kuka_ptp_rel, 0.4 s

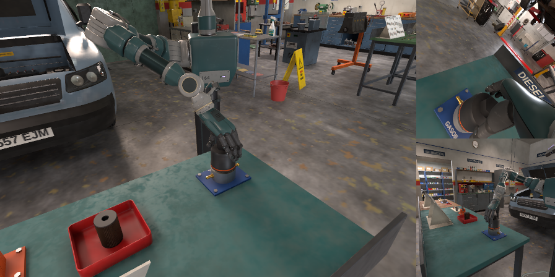R joints 120 34 -131 112 -98 28 -144, 517 -11 116, 0 -1 -100, 68 74 -1, 95, tips 15 -8 124, 21 102 126, 4 102 125, -13 102 122, -28 102 104. Torso joints 681. Base. Camera 1160 -119 531, -86 8 -50, 11 99 -3

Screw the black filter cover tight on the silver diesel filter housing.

PTP_REL {A1 -4.74, A2 2.80, A3 5.78, A4 -1.58, A5 5.36, A6 3.22, A7 -12.41}
GRIP(61.6)
SET_thumb({thumb_x 0.1, thumb_y 10.8, thumb_z 0.0})
SET_index({index_x -0.1, index_y -13.5, index_z -1.0})
SET_middle({middle_x 0.1, middle_y -15.8, middle_z 0.1})
SET_ring({ring_x 0.1, ring_y -14.0, ring_z 0.1})
SET_little({little_x 0.0, little_y -10.7, little_z 4.4})
